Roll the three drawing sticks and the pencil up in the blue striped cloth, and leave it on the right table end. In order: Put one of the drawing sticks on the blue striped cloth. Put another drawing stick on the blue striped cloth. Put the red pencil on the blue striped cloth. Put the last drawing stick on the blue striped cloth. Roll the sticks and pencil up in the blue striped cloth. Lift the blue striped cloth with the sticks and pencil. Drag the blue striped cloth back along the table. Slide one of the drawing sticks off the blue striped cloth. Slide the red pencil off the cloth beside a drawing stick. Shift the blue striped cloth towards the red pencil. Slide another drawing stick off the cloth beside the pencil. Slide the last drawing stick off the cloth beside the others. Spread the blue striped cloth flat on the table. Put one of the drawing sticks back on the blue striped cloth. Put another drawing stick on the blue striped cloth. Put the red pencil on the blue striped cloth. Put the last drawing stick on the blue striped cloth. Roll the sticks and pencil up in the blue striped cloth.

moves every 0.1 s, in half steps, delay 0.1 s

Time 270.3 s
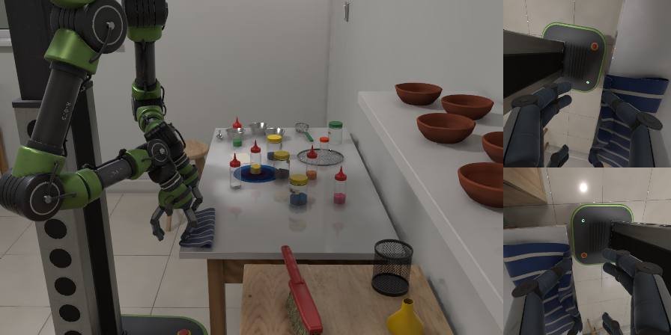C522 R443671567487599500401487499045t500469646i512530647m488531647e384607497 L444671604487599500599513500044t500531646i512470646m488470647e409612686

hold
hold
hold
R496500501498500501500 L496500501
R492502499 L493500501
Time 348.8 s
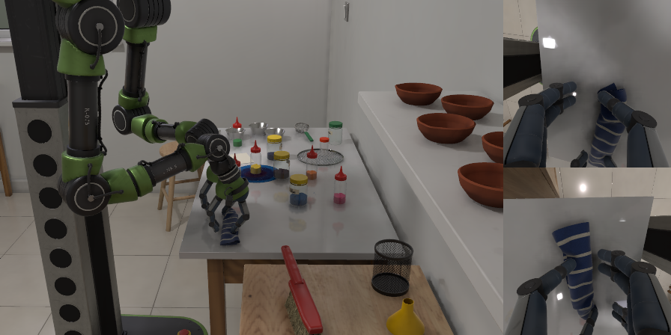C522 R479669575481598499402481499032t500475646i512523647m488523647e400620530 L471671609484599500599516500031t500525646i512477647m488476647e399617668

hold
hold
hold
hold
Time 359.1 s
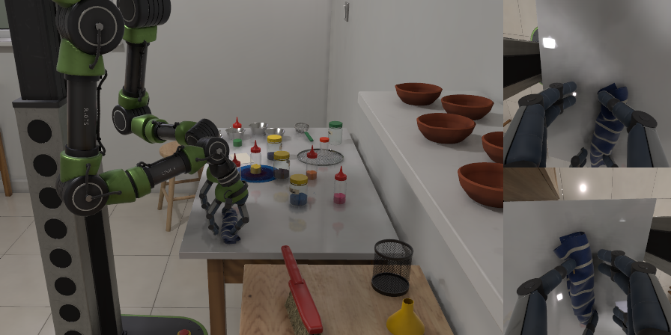C522 R478671574481598499402481499032t500475645i512523647m488523647e399620529 L471671609484599500599516500031t500525646i512477647m488476647e399617668

hold
hold
hold
hold
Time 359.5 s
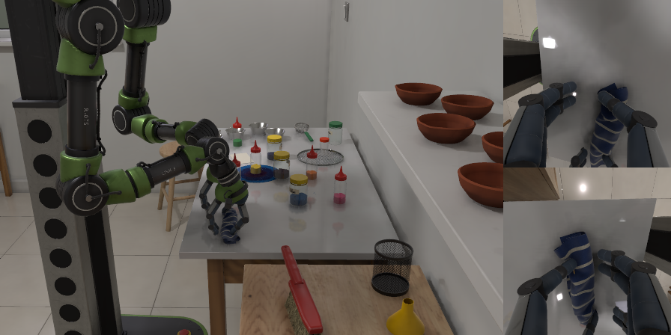C522 R478671574481598499402481499031t500476645i512523647m488523647e399620529 L471671609484599500599516500031t500525646i512477647m488476647e399617668

hold
hold
hold
hold
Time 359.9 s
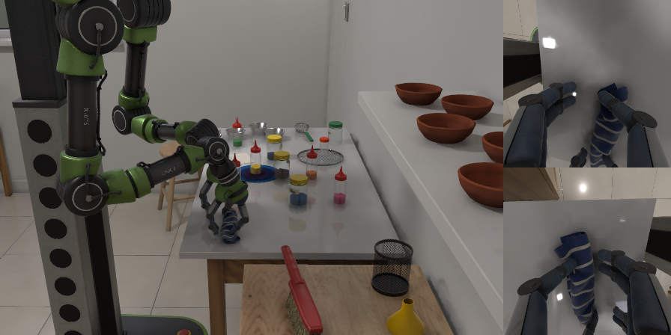C522 R478671574481598499402481499031t500476645i512523647m488523647e399620529 L471671609484599500599516500031t500525646i512477647m488476647e399617668

hold
hold
hold
hold
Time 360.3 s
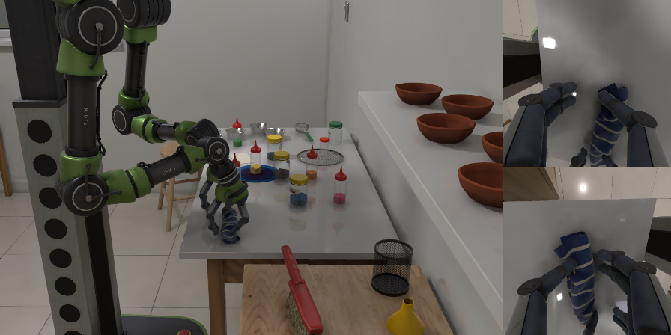C522 R478671574481598499402481499031t500476645i512523647m488523647e399620529 L471671609484599500599516500031t500525645i512477647m488476647e399617668

hold
hold
hold
hold
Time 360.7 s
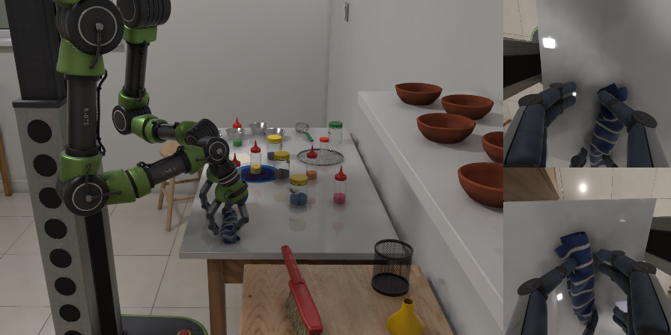C522 R478671574481598499402481499031t500476645i512523647m488523647e399620529 L471671609484599500599516500031t500525646i512477647m488476647e399617668

hold
hold
hold
hold
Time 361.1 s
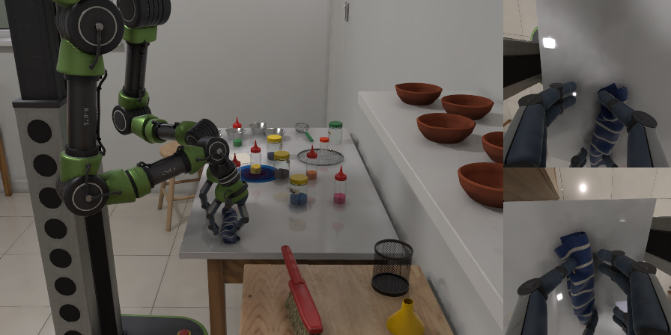C522 R478671574481598499402481499031t500476645i512523647m488523647e399620529 L471671609484599500599516500031t500525645i512477647m488476647e399617668

hold
hold
hold
hold
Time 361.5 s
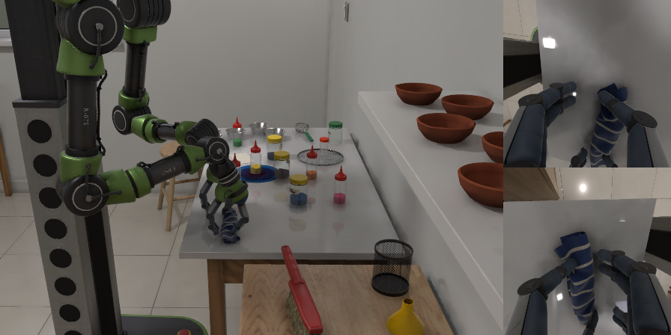C522 R478671574481598499402481499031t500476645i512523647m488523647e399620529 L471671609484599500599516500031t500525646i512477647m488476647e399617668

hold
hold
hold
hold
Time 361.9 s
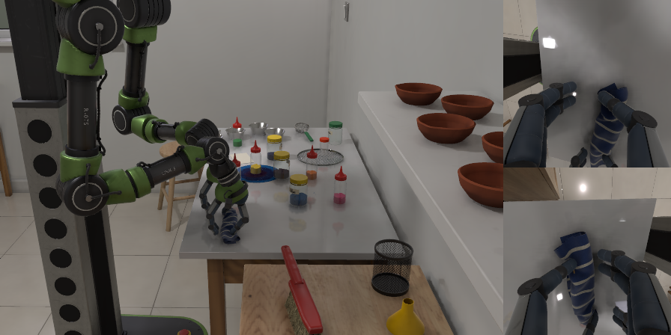C522 R478671574481598499402481499031t500476645i512523647m488523647e399620529 L471671609484599500599516500031t500525646i512477647m488476647e399617668

hold
hold
hold
hold
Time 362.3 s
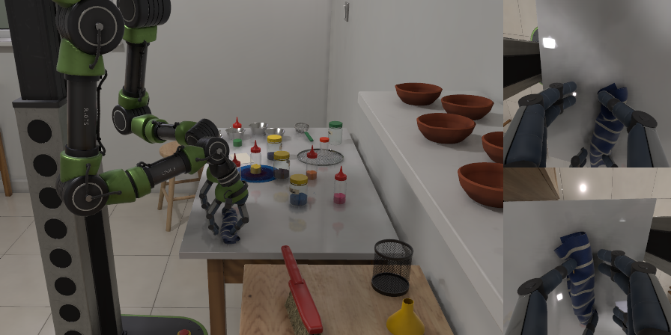C522 R478671574481598499402481499031t500476645i512523647m488523647e399620529 L471671609484599500599516500031t500525646i512477647m488476647e399617668

hold
hold
hold
hold
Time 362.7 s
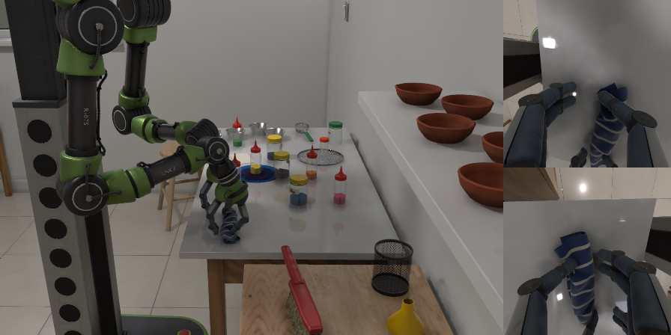C522 R478671574481598499402481499031t500476645i512523647m488523647e399620529 L471671609484599500599516500031t500525645i512477647m488476647e399617668

hold
hold
hold
hold
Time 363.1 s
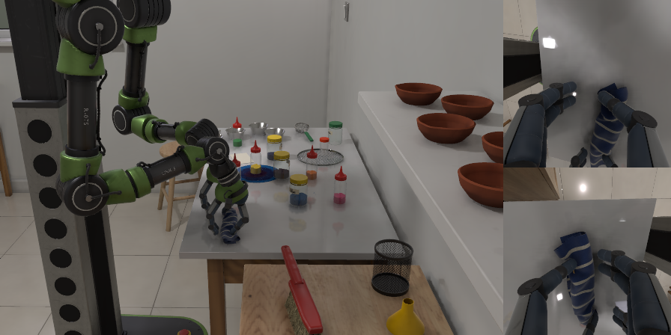C522 R478671574481598499402481499031t500476645i512523647m488523647e399620529 L471671609484599500599516500031t500525645i512477647m488476647e399617668

hold
hold
hold
hold
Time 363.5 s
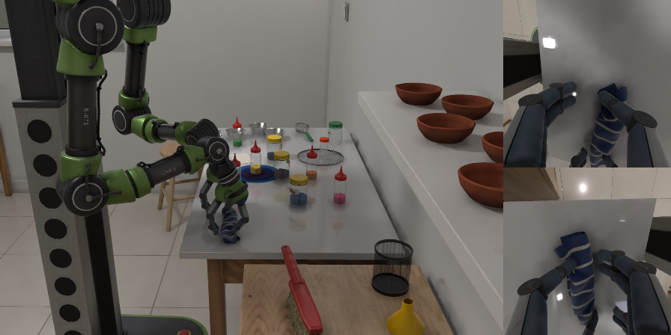C522 R478671574481598499402481499031t500476645i512523647m488523647e399620529 L471671609484599500599516500031t500525646i512477647m488476647e399617668

hold
hold
hold
hold
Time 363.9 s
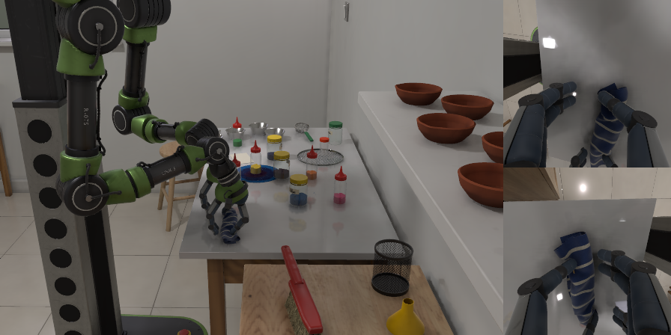C522 R478671574481598499402481499031t500476645i512523647m488523647e399620529 L471671609484599500599516500031t500525646i512477647m488476647e399617668

hold
hold
hold
hold
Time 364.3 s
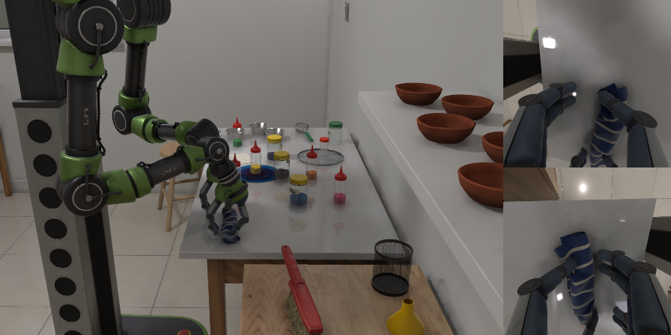C522 R478671574481598499402481499031t500476645i512523647m488523647e399620529 L471671609484599500599516500031t500525646i512477647m488476647e399617668

hold
hold
hold
hold
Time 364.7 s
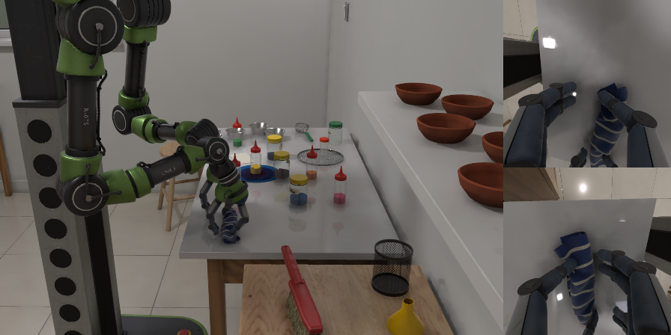C522 R478671574481598499402481499031t500476645i512523647m488523647e399620529 L471671609484599500599516500031t500525646i512477647m488476647e399617668

hold
hold
hold
hold
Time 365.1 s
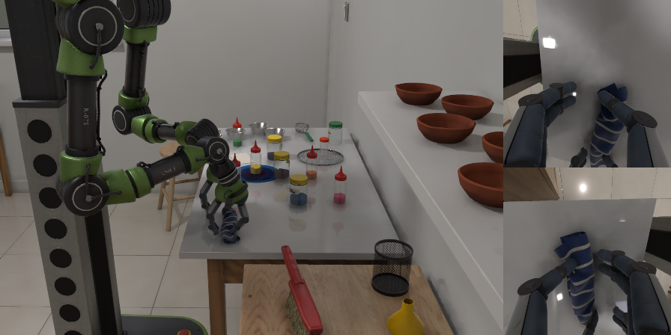C522 R478671574481598499402481499031t500476645i512523647m488523647e399620529 L471671609484599500599516500031t500525646i512477647m488476647e399617668

hold
hold
hold
hold
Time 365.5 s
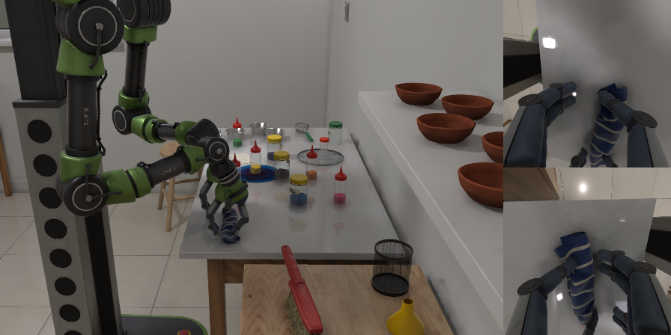C522 R478671574481598499402481499031t500476645i512523647m488523647e399620529 L471671609484599500599516500031t500525646i512477647m488476647e399617668

hold
hold
hold
hold
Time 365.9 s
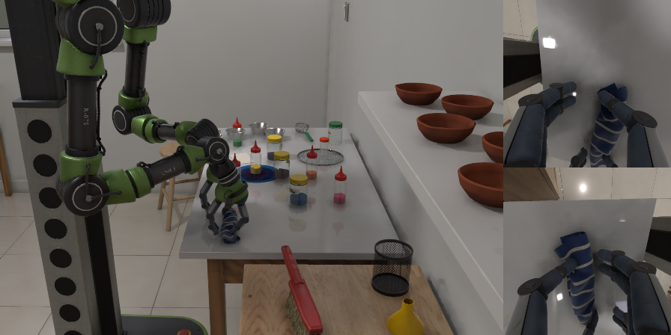C522 R478671574481598499402481499031t500476645i512523647m488523647e399620529 L471671609484599500599516500031t500525646i512477647m488476647e399617668

hold
hold
hold
hold
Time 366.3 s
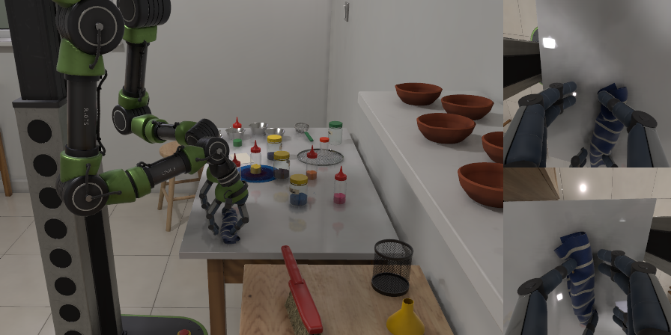C522 R478671574481598499402481499031t500476645i512523647m488523647e399620529 L471671609484599500599516500031t500525645i512477647m488476647e399617668

hold
hold
hold
hold
hold
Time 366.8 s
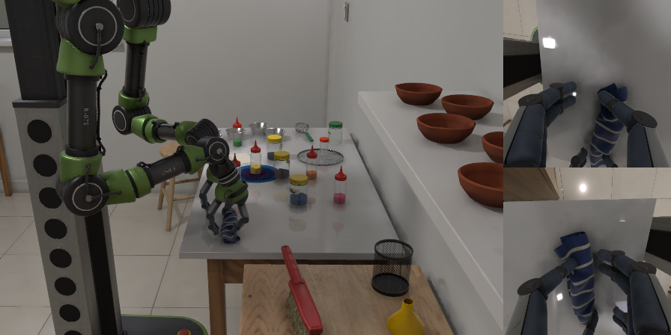C522 R478671574481598499402481499031t500476645i512523647m488523647e399620529 L471671609484599500599516500031t500525646i512477647m488476647e399617668

Lt500500499
hold
hold
Lt500500501
Lt500500501
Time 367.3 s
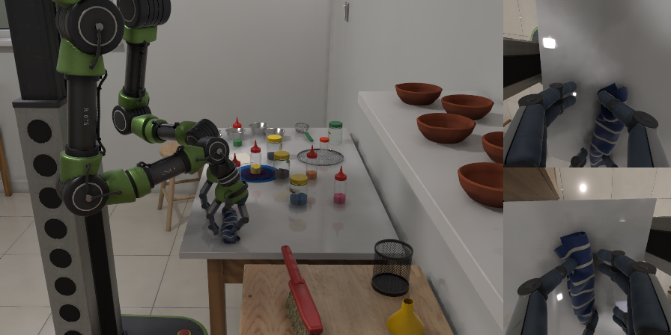C522 R478671574481598499402481499031t500476645i512523647m488523647e399620529 L471672609484599500599516500031t500524645i512477647m488476647e399617668

hold
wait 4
Lt500501500
hold
hold
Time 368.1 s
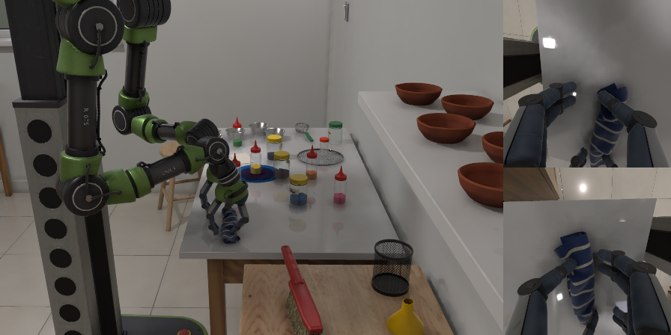C522 R478671574481598499402481499031t500476645i512523647m488523647e399620529 L471671609484599500599516500031t500524645i512477647m488476647e399617668

hold
hold
hold
hold
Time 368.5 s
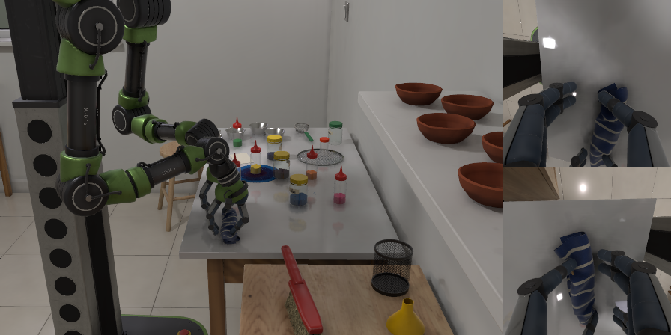C522 R478671574481598499402481499031t500476645i512523647m488523647e399620529 L471672609484599500599516500031t500525645i512477647m488476647e399617668

R498498501
R498496501
R498494501
R498494501
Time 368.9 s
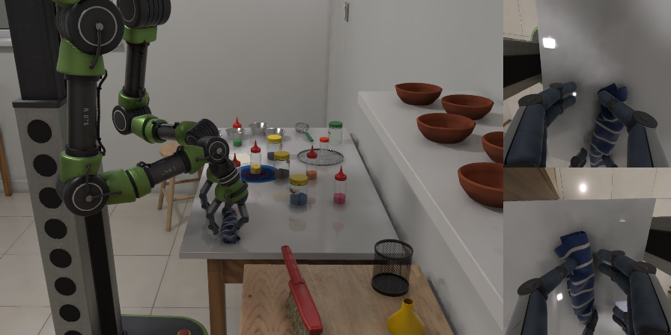C522 R478671574481598499402481499031t500476645i512523647m488523647e399620529 L471672609484599500599516500031t500525645i512477647m488476647e399617668

hold
R497498503 Lt500501501
R498498504
R497498505
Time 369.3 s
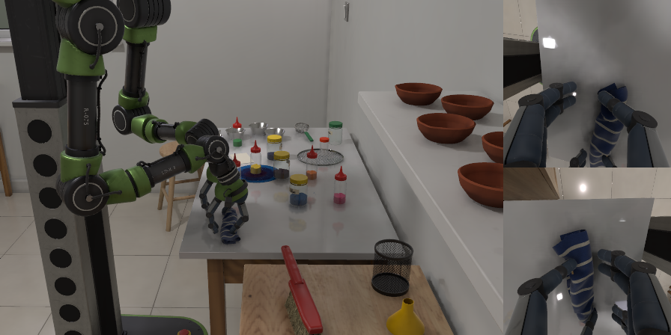C522 R478670575481598499402481499031t500476645i512523647m488523647e399620529 L471671609484599500599516500031t500525646i512477647m488476647e399617668

R498498504t500499500
R498500504
hold
hold
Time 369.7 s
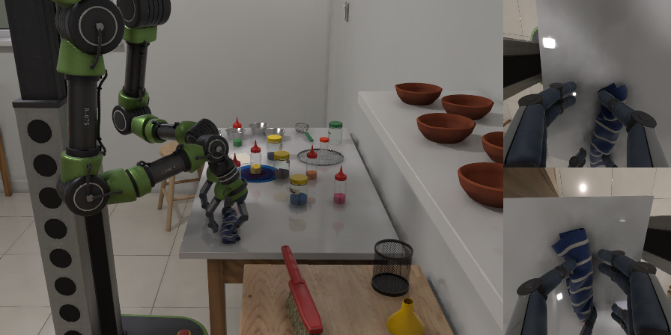C522 R478670575481598499402481499032t500475645i512523647m488523647e399620529 L471671609485599500599515500031t500525646i512477647m488476647e399617668

hold
Lt500501500
hold
hold
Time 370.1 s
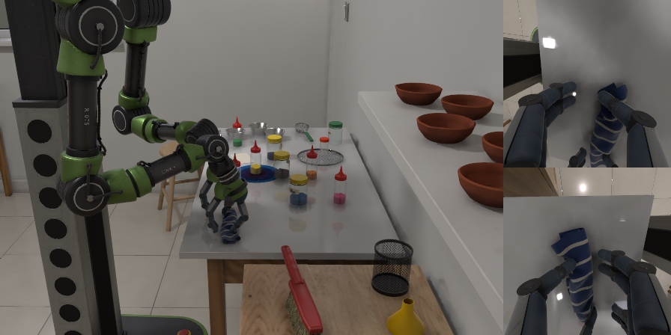C522 R478670575481598499402481499032t500475645i512523647m488523647e399620529 L471671609485599500599515500031t500525646i512477647m488476647e399617668

Rt500501500
hold
Lt500501500
hold
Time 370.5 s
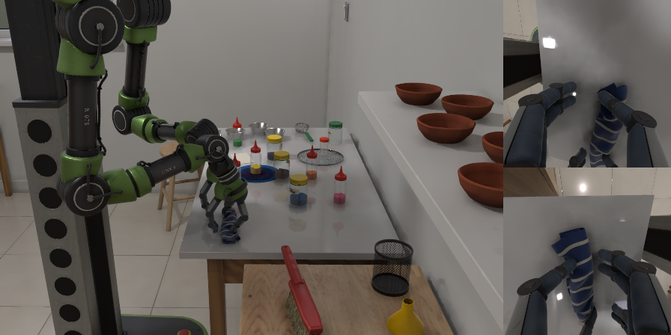C522 R478670575481598499402481499031t500476645i512523647m488523647e399620529 L471671609484599500599516500031t500525646i512477647m488476647e399617668

hold
hold
hold
R500498503
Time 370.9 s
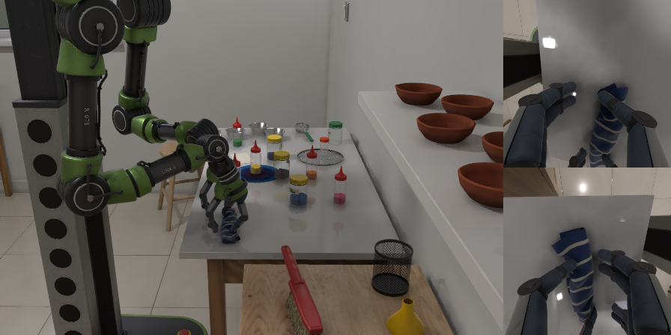C522 R478670575481598499402481499031t500476645i512523647m488523647e399620529 L471671609484599500599516500031t500525645i512477647m488476647e399617668

R499500506
R499498506
R499498506
Rt500499500
